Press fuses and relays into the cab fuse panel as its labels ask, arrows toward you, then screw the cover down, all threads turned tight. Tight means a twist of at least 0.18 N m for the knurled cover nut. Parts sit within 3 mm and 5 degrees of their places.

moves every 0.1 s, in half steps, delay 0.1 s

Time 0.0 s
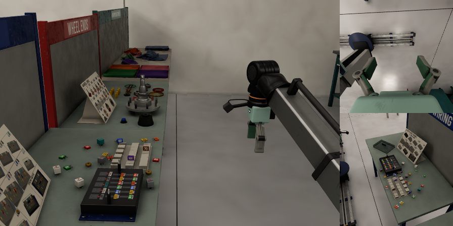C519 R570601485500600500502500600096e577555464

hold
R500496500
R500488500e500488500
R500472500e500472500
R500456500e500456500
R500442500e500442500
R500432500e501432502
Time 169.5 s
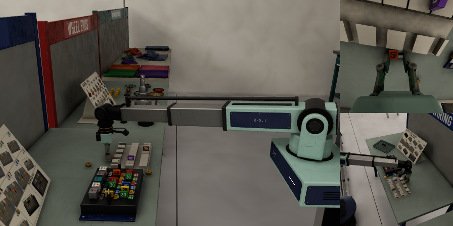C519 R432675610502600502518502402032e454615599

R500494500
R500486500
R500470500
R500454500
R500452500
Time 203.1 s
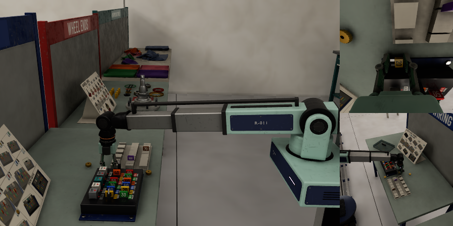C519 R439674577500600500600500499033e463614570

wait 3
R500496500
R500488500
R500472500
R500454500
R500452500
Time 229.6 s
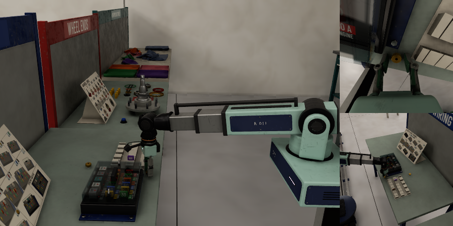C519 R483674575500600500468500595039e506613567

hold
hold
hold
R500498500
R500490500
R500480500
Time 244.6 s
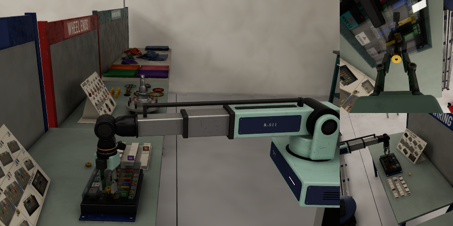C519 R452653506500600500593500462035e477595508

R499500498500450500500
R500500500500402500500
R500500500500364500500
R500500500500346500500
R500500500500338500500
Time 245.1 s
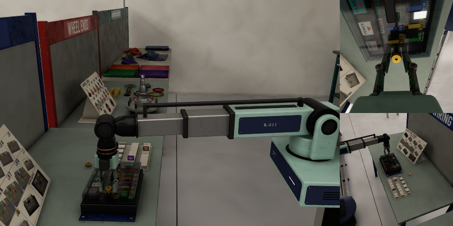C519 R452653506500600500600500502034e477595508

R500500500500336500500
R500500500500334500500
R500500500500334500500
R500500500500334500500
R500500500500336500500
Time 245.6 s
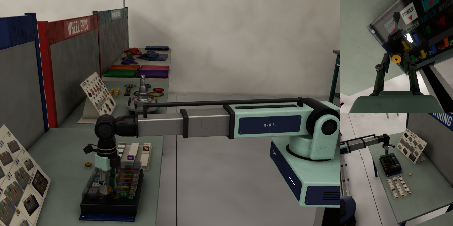C519 R452653506500600500543500590034e477595508

R500500500500336500500
R500500500500334500500
R500500500500334500500
R500500500500334500500
R500500500501334502500
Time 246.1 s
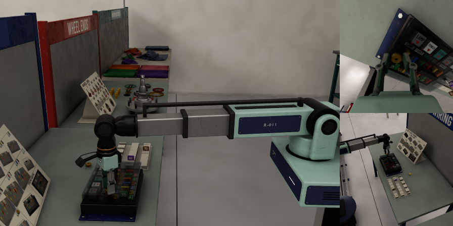C519 R452653506500600499437501578034e476595508

R500500500501334502500
R500500500500336500500
R500500500500336500500
R500500500500336500500
R500500500500334500500
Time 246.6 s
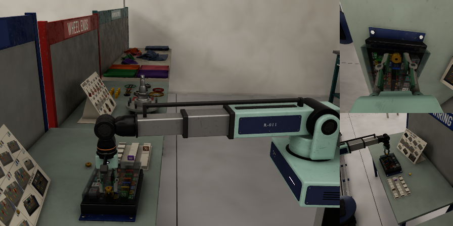C519 R452653506500600500403500477034e476595508

R500500500500334500500
R500500500500342500478
R500500500500384500500
hold
R500500500500472500500
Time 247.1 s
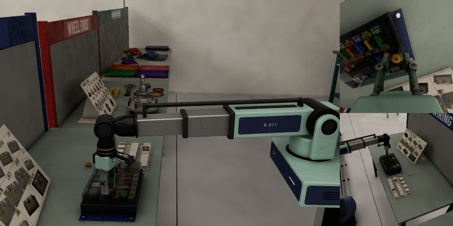C519 R452653506500600500473500404034e476595508

hold
hold
R500500500500508500500
R500500500500550500500
R500500500500598500500
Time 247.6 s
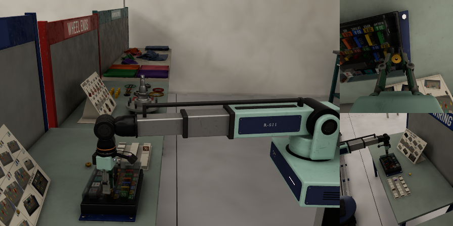C519 R452653506500600500484500401024e476595508

R500500500500636500500
R500500500500654500500
R500500500500662500500
R500500500500664500500
R500500500500666500500
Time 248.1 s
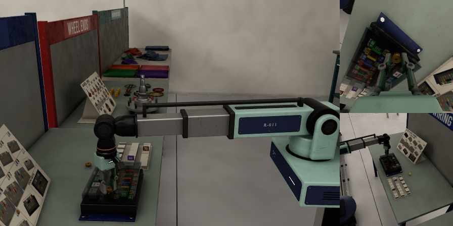C519 R452653506500600500416500445024e476595508

R500500500500666500500
R500500500500666500500
R500500500500666500500
R500500500500666500500
R500500500500664500500
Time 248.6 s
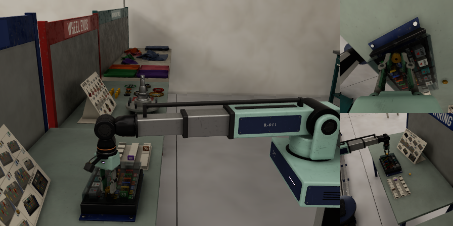C519 R452653506500600500415500552024e476595508

R500500500500664500500
R500500500500666500500
R500500500500666500500
R500500500500666500500
R500500500500666500500
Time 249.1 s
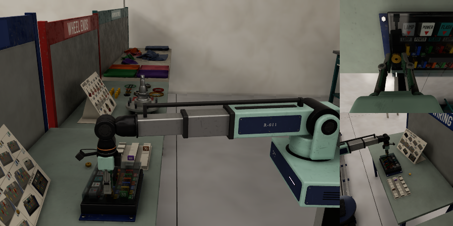C519 R452653506500600500510500600024e477595508

R500500500500666500500
R500500500500666500500
R500500500500666500500
R500500500500666500500
R500500500500656500500
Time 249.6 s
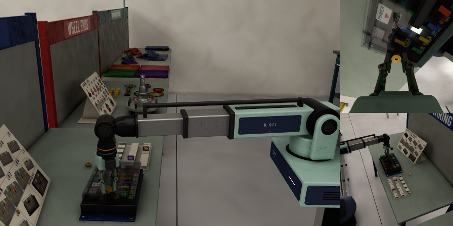C519 R452653505500600500594500534024e477595508

R500500500500614500500
R500500500500566500500
hold
hold
R500500500500504500500
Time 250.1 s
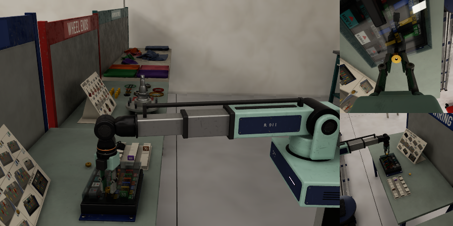C519 R452653505500600500593500464024e476595508

hold
hold
R500500500500500500514
R500500500500500500510
hold
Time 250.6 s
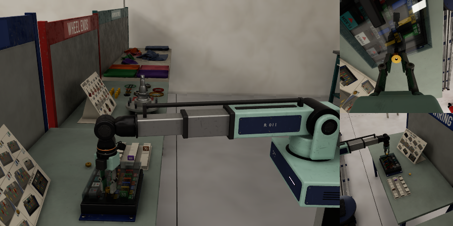C519 R452653505500600500593500462025e476595508

hold
R500500500500492500500
R500500500500450500500
R500500500500402500500
R500500500500364500500
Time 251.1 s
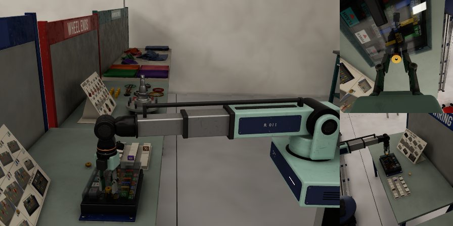C519 R452653506500600500597500474035e476595508

R500500500500346500500
R500500500500338500500
R500500500499336498500
R500500500499334498500
R500500500500334500500
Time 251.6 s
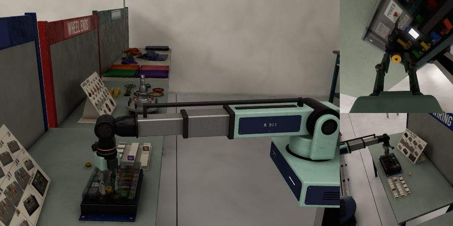C519 R452653506500600500571500571035e477595508

R500500500500334500500
R500500500500334500500
R500500500500334500500
R500500500500334500500
R500500500500336500500
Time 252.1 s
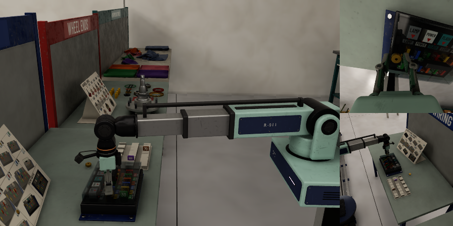C519 R452653506500600500466500594035e476595508

R500500500500336500500
R500500500500334500500
R500500500500334500500
R500500500500334500500
R500500500500334500500
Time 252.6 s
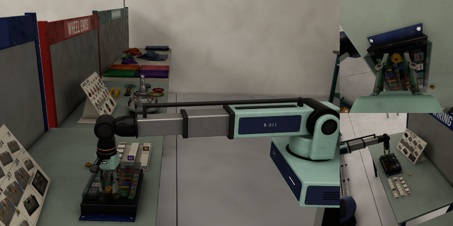C519 R452653506500600500401500510035e476595508

R500500500500334500500
R500500500500336500500
R500500500500336500500
R500500500500344500478
R500500500500384500500
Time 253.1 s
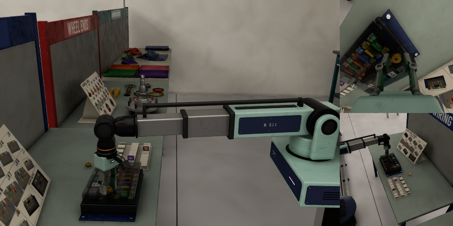C519 R452653506500600500447500415035e476595508

R500500500500432500500
hold
hold
hold
R500500500500508500500
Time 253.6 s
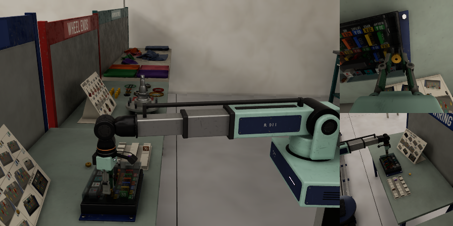C519 R452653506500600500485500401024e476595508

R500500500500550500500
R500500500500598500500
R500500500500636500500
R500500500500654500500
R500500500500662500500
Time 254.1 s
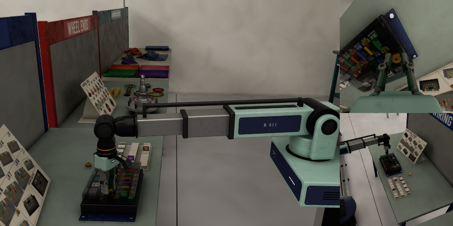C519 R452653506500600500439500421024e476595508

R500500500500664500500
R500500500500666500500
R500500500500666500500
R500500500500666500500
R500500500500666500500
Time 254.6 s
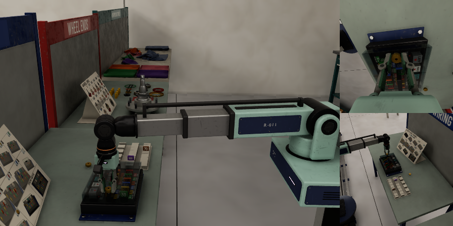C519 R452653506500600500402500520024e476596508

R500500500500666500500
R500500500500666500500
R500500500500666500500
R500500500500666500500
R500500500500666500500
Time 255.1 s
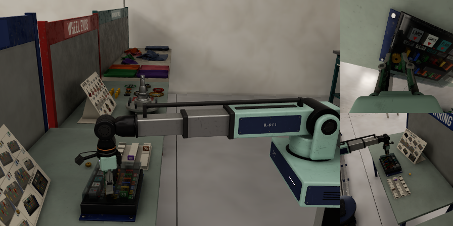C519 R452653506500600500476500597024e476596508

R500500500500664500500
R500500500502664499500
R500500500500666500500
R500500500500666500500
R500500500500666500500
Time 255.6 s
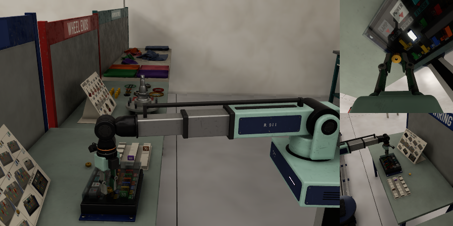C519 R452653506500600500577500563024e477596508

R500500500500666500500
R500500500500658500500
R500500500499616498500
hold
R500500500500528500500
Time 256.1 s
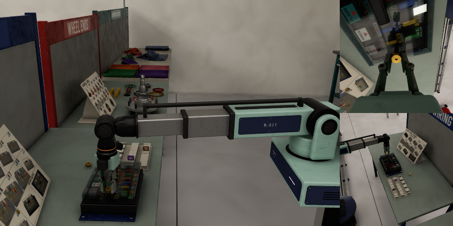C519 R452653506500600500595500469024e477596508

hold
hold
hold
R500500500500500500514
R500500500500500500511
hold
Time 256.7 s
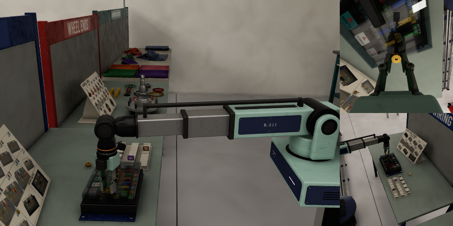C519 R452653506500600500593500462024e477596508

hold
hold
hold
R500500500500492500500
R500500500500450500500
R500500500500402500500
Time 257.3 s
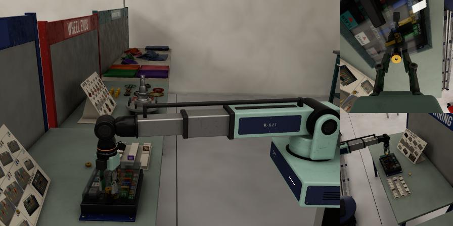C519 R452653506500600500593500464035e477596508

R500500500500364500500
R500500500500346500500
R500500500500338500500
R500500500500336500500
R500500500500334500500
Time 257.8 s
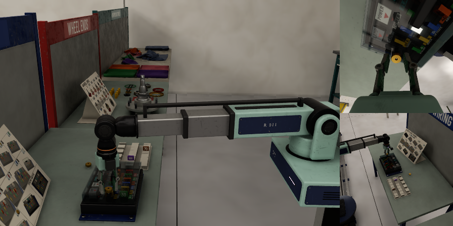C519 R452653506500600500585500553035e477596508

R500500500500334500500
R500500500502334499500
R500500500502336499500
R500500500500336500500
R500500500500334500500
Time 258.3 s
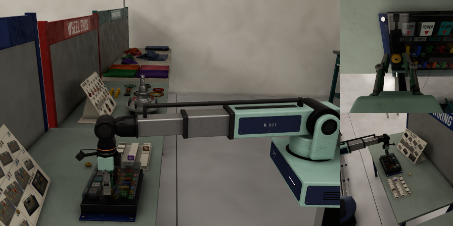C519 R452653506500600500488500599035e477596508

R500500500500334500500
R500500500500334500500
R500500500500334500500
R500500500500334500500
R500500500500336500500
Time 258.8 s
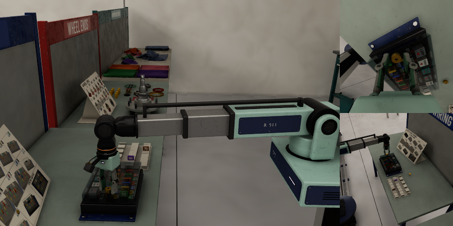C519 R452653506500600500405500532035e476596508

R500500500500336500500
R500500500500336500500
R500500500500334500500
R500500500500334500500
R500500500500342500477
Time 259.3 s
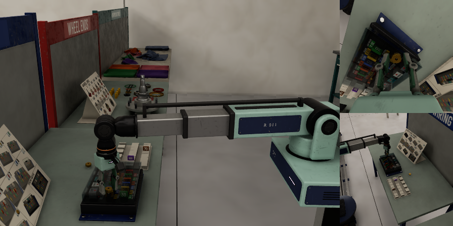C519 R452653506500600500430500429035e476596508

R500500500500384500500
hold
R500500500500472500500
hold
hold
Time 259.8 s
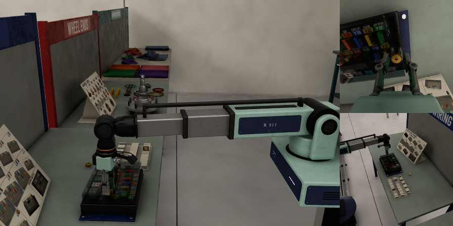C519 R452653506500600500484500401035e476596508

hold
hold
R500500500500508500500
R500500500500550500500
R500500500500598500500
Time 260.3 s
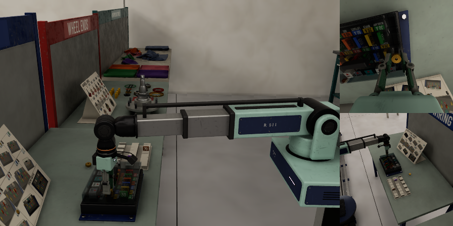C519 R452653506500600500482500402024e476596508

R500500500500636500500
R500500500500654500500
R500500500500662500500
R500500500500664500500
R500500500500666500500
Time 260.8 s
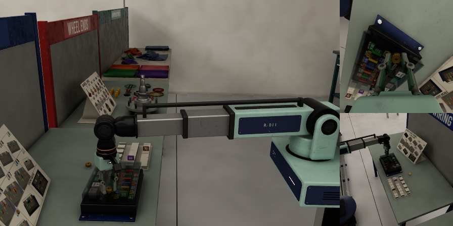C519 R452653506500600500411500455024e476596508

R500500500500666500500
R500500500500666500500
R500500500500666500500
R500500500500666500500
R500500500500666500500
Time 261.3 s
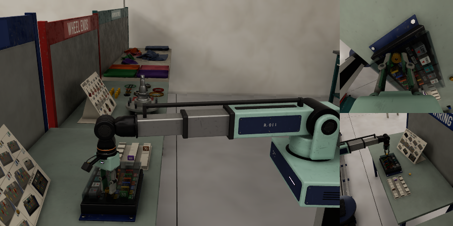C519 R452653506500600500421500561024e476596508

R500500500500664500500
R500500500500664500500
R500500500500666500500
R500500500500666500500
R500500500500666500500
